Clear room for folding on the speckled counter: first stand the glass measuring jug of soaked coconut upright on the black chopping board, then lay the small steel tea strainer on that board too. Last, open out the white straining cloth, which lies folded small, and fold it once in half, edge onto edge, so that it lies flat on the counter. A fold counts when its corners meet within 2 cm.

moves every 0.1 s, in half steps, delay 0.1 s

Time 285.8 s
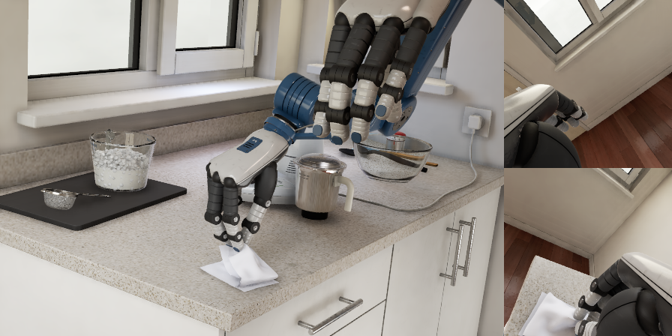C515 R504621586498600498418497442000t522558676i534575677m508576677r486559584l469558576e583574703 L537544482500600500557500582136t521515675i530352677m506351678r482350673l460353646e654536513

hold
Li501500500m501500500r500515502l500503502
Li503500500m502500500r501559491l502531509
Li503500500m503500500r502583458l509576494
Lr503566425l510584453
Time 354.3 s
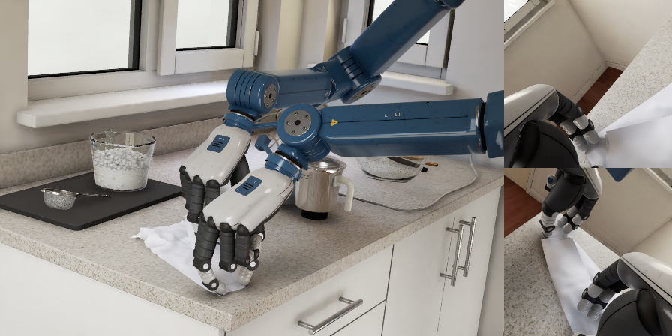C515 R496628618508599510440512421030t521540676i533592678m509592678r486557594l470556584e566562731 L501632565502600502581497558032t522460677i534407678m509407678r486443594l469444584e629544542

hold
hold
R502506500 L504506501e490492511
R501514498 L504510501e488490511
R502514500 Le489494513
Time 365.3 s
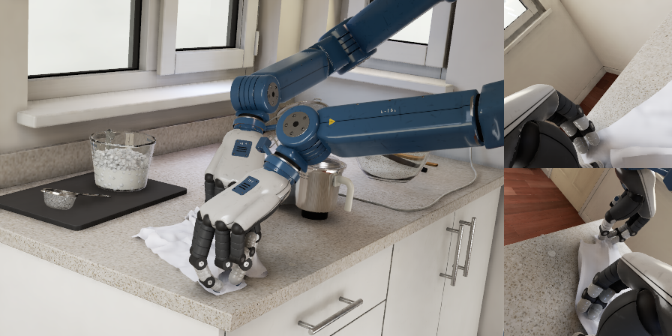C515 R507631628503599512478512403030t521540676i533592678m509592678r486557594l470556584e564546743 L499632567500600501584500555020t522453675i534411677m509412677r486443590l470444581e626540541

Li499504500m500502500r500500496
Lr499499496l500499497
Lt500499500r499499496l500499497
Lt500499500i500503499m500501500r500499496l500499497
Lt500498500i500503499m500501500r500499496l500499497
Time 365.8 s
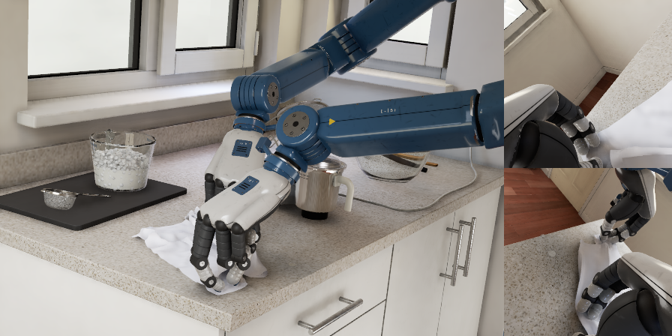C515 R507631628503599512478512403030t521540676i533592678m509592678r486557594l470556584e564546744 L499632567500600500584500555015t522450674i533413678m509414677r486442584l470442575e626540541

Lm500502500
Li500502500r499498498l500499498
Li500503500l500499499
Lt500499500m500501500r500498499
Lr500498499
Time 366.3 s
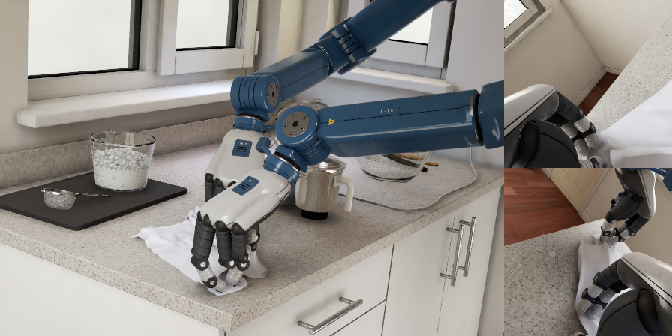C515 R507631628503599512478512403030t521540676i533592678m509592678r486557594l470556584e564546743 L499632567500600500584500555011t522448674i534415677m509416677r486440580l469440572e626540541

Lt500498500i499503500m500501500
hold
Lm500501500
R504486499 L508500500501504496500t499502500i500501500m500499500r500500501l501501501
R503466497 L510486499501512496500t499510502i501493501m500492501r500500504l501502505e508510500
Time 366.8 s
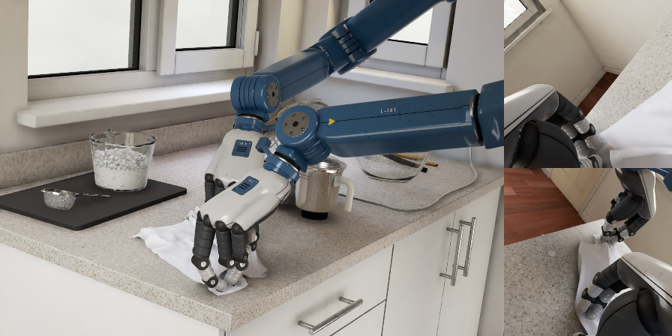C515 R507631628503599512478512403030t521540676i533592678m509592678r486557594l470556584e564546743 L499632567500600501584500555007t523446674i533417677m509418677r486439580l469440572e626540541

R507460480499500496500 L512480497501522496500t499518502i501485501m500485501r500503510l501503509e519522493
R513472455500498492500 L513486495501530496500t499517502i500485501m500485501r500503511l501503510e524524490
R515486438499498490500 L513494493501536498500i500491500
R514490433498498490500 L511496493503538497500t500504500m500497500r500501504
R514492433497498488500 L511496495503538497500l500500501
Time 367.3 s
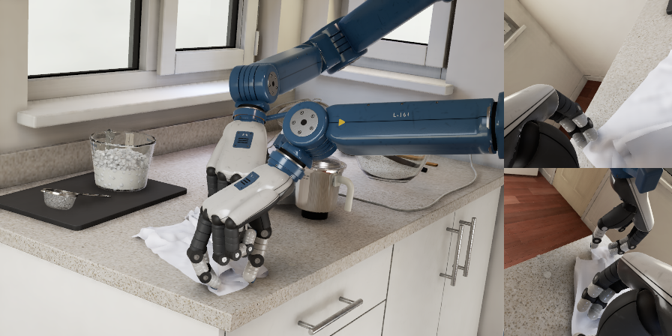C515 R510625618508599511480513403030t521540676i533592678m509592678r486557594l470556584e557546739 L502630566504600500595496532044t521466677i534401678m509400678r486442592l470445584e631544537

R514492434497498488500 L511494495503538497500
R514492434496498491500 L511494495503536495500
R514492434496498491500 L511494495503536495500
R512502450496500493500 L512502497501530498500
R507514471497500495500 L509510496502518500500
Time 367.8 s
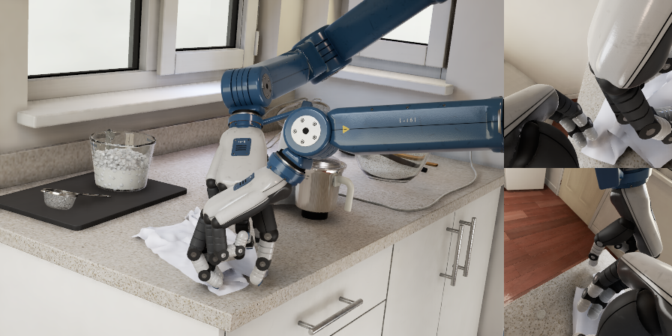C515 R513624600518598510483513402030t521540676i533592678m509592678r486557594l470556584e547551726 L504630564509600499600491498044t521466677i534401678m509400678r486443593l470445584e633541531

R505518488 L506510499502508500500
L504504499
hold
L506502500
L506502500500500500500i500499500
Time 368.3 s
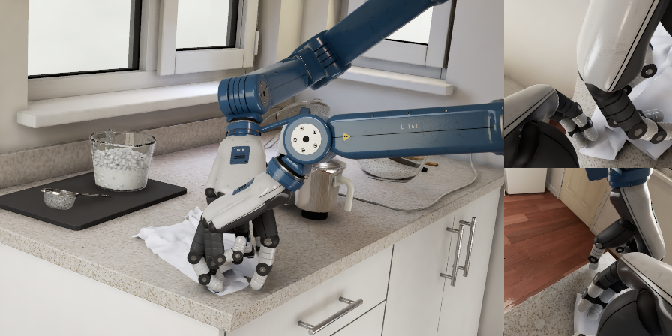C515 R513626598519598509483513402030t521540676i533592678m509592678r486557594l470556584e546554723 L505632564509600499599491492044t521466677i534401678m509400678r486443593l470445584e633541531

hold
hold
hold
Li500499501
hold
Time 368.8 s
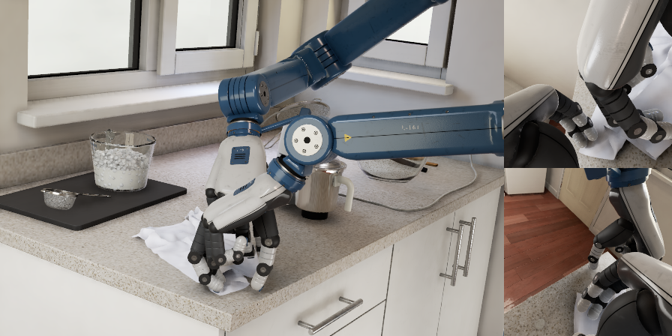C515 R513627598519598509483512402030t521540676i533592678m509592678r486557594l470556584e547554723 L505632564508600499599492491044t521466677i534401678m509400678r486443593l470445584e634541531

R502506501
R502516501 Li500498500
R504520501
R502516500
R502508500
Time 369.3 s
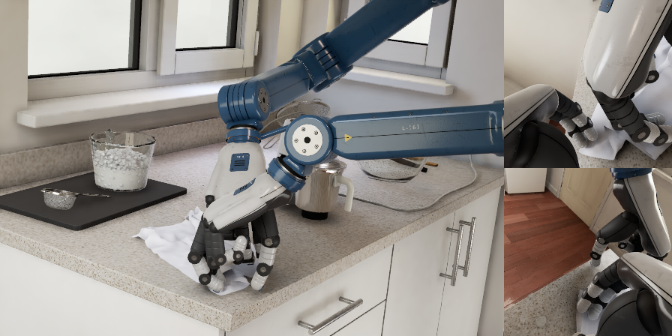C515 R514630598520598509483513402030t521540676i533592678m509592678r486557594l470556584e547555722 L505632564508600500599492491044t521466677i533401678m509400678r486443593l470445584e634541531

Li500498501
R508498508e509506502
R515498519
R519498524
R519498526
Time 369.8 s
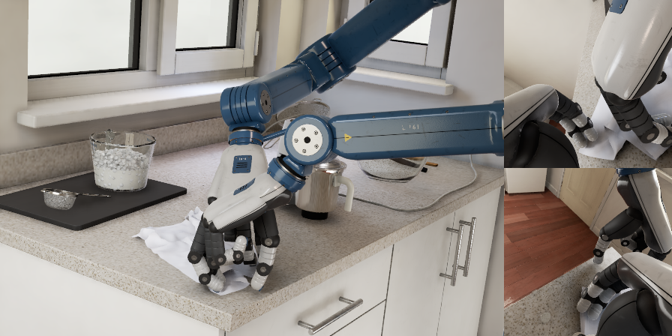C515 R515631600519598509483512402030t521540676i533592678m509592678r486557594l470556584e550556724 L505632564508600500599492491044t521466677i533401678m509400678r486443593l470445584e634541531

R519498526 L504504499
R520498524 Li501497500
R519498524
R519498524
R521498526
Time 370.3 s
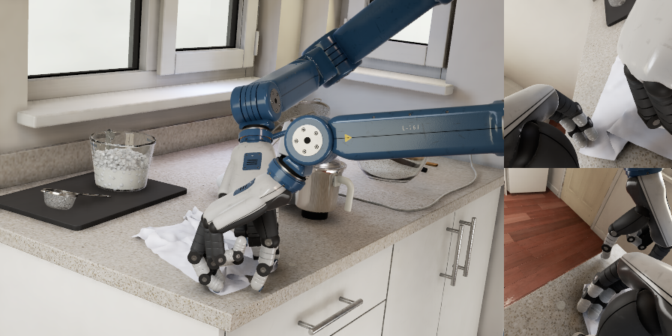C515 R520631607519598509483512402030t521540676i533592678m509592678r486557594l470556584e553553730 L505632564508600500599492491044t521466677i534401678m509400678r486443593l470445584e634541531

R521498526 Li500497501
R519500524
R518498520
R514498513
hold
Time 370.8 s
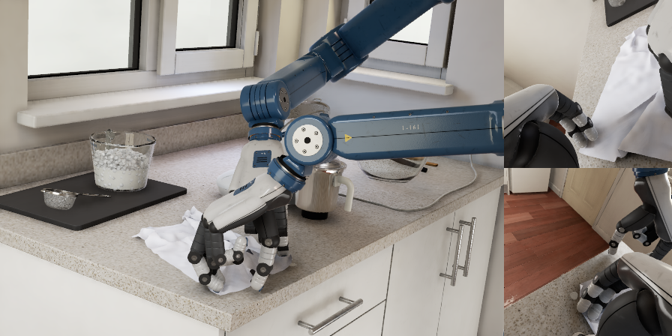C515 R524631613519598509483512402030t521540676i533592678m509592678r486557594l470556584e558550736 L505632564508600500599492491044t521466677i534401678m509400678r486443593l470445584e634541531

R502498501 Li500496501
hold
hold
hold
hold
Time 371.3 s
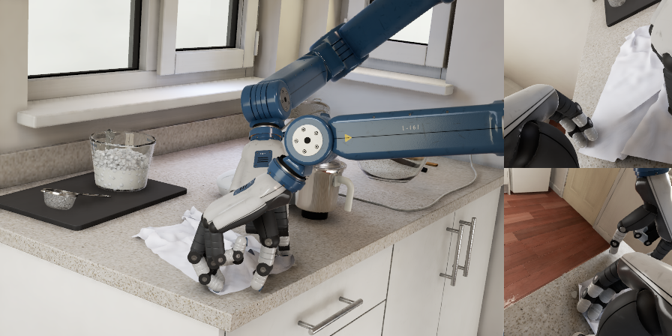C515 R524631613519598509483512402030t521540676i533592678m509592678r486557594l470556584e558550737 L505632564508600500599492491044t521466677i533401678m509400678r486443593l470445584e634541531

hold
hold
R500476500t500499500i500502500m500502500
R492456502500504502500t500497500i500503500m500503500
R461460510499512504500
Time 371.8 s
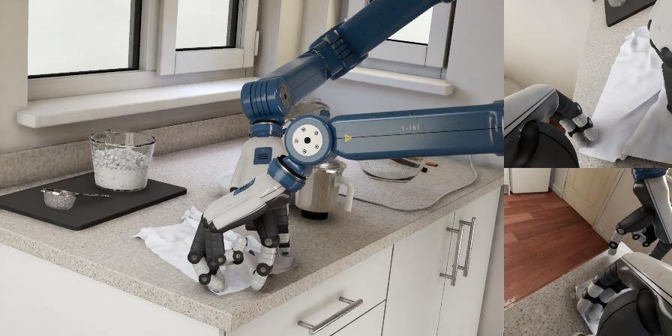C515 R524630613519598509483512402031t521540676i533592678m509592678r486557594l470556584e558549737 L505632564508600500599492491044t521466677i533401678m509400678r486443593l470445584e634541531

R430480518500520506500 Li501496501
R408490521500526508500 Li501496501
R401494523501530510500 L504502501
R396496522501530510500 L503490503500496498500e489490505
R398498522499530513500 L501478506498490500500e488486501
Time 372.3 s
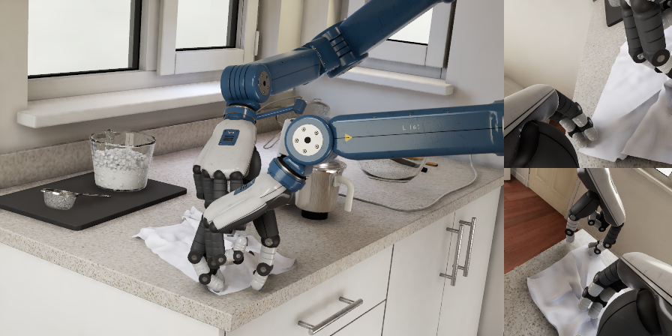C515 R502624618515599505461510408036t521537676i533595678m509595678r486557594l470556584e558548738 L505631564508600500599492492045t521466677i534400679m509400678r486443593l470445584e634541531

R400496521499530513500 L496478509499480502500i500500499
R401496523502532514500 L494488516499472504500i499503499
R398494522502532514500 L491498523499468504500
R400498521500530515500 L489498523499466504500
R412502518499526513500 L488498519497466505500i500501500
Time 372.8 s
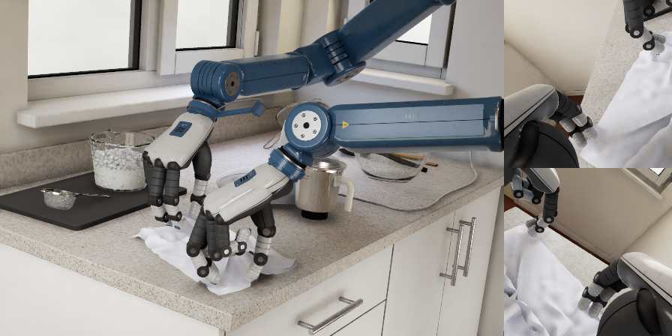C515 R474624623507600501436505423036t521537676i533595678m509595678r486557594l470556584e557552733 L502629567505600501599495514045t521466677i533400678m509400678r486443593l470445584e633541532

R432510515501520510500 L491502521497468505500
R463522509502512508500 L494506518497474505500
R488534503 L499510513497482505500
R502532500 L502514508499490502500
R502522501 L502514501
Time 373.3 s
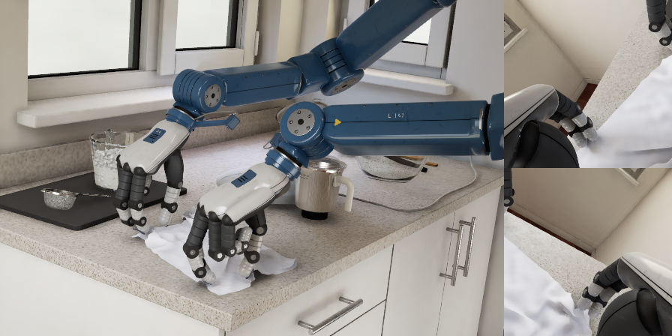C515 R461630626502600501427503432036t521537676i533595678m509595678r486557594l470556584e556557728 L500631572501600501593499537045t521466677i534400678m509400678r486443593l470445584e631545540

R504510501 L502508501
hold
hold
L504502501
hold
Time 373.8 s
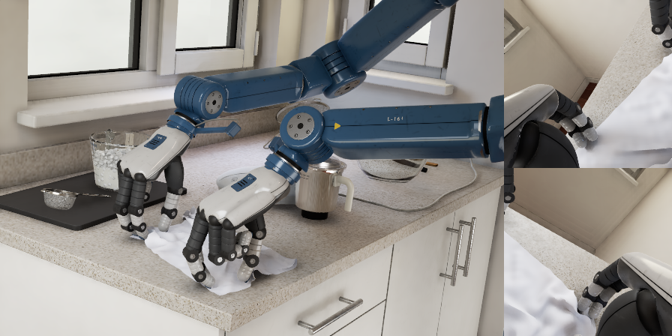C515 R461632626501600501427502432036t521537676i533594678m509595678r486557594l470556584e557559727 L499632571501600501593499538044t521466677i533401678m509400678r486443593l470445584e630546542

Rt500504500i500498500m500497500 Lt500497500i500503500m500503500
R502500501500500500500t500505500i500497500m500495500 L507502502t500495500i500504500m500505500
R502502501i500497500 Le492494508
Rt500504500i500497500m500495500 L509502504t500496500i500505500m500505500
Ri500497500m500495500 Lt500496500i500504500m500504500
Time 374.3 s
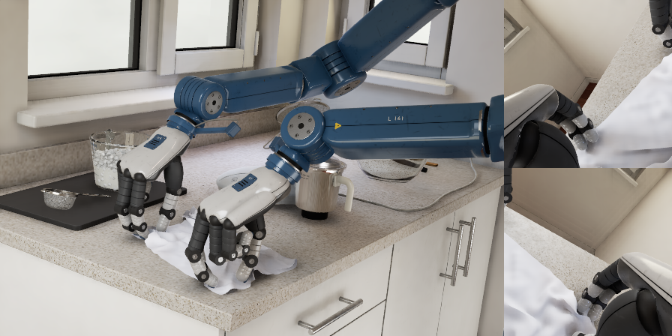C515 R461632626501600501427501432028t521542676i533592677m509590678r486557594l470556584e557559727 L500632572501600501593499538037t521463677i533404678m509405678r486443593l470445584e630546541

Rt500504500i500497500m500495500 L507502502t500496500i500505500m500505500
Rt500505500i500497500m500495500 L507502502t500495500i500505500m500505500
Ri500497501m500495500 L509502502t500495500i500505500m500505500
Rt500506500i500497501m500495500 Lt501495500i500505500m500505500
R502502500t500507499i500496500m500495500 Lt501494500i500505500m500505500
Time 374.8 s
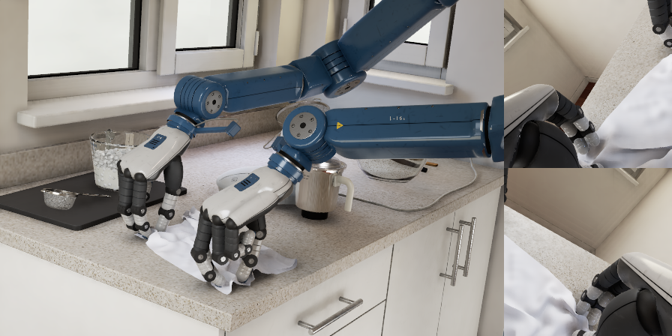C515 R461632626501600501427502432017t521546677i533586678m509582678r486557594l470556584e557558727 L501632572501600501593499538023t521457677i533412678m509413678r486443593l470445584e631546541

Rt500505500i500495500m500495500 Lt501494500i500505500m500505500
Rt500505500i500495500m500495500 Lt500493499i500505500m500505500
Rt500504500i500495500m500495500 Lt500491499i500505500m500505500
Rt500505500i500495500m500495500 Lt500492499i500505500m500505500
Rt500506500i500495500m500495500 Lt500494500i500506500m500505500
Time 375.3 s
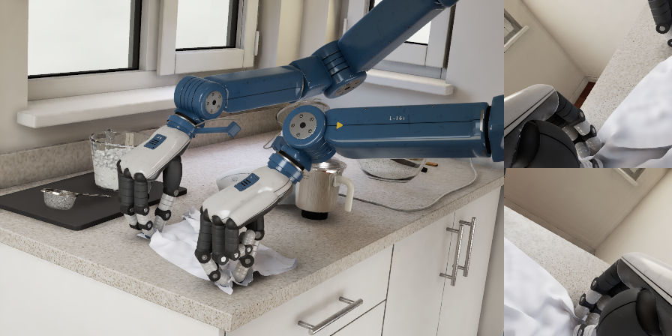C515 R461632626501600501427501432002t521553677i533579678m509574678r486557594l470556584e557559727 L501632572501600501593499538007t521449677i534420678m509422678r486443593l470445584e631546541

Rt500507500i500495500 Lt500495500i500506500m500505500
Rt500508499i500494500 Lt500495500i500507500m500505500
Rt500510498i500494499 Lt500495500i500507499m500505500
Ri499497498m499496498r500500499 Lt500494500
Rt501514496i499496498m499494497r500501496l501500497 Lt500496499i499505499m500503499
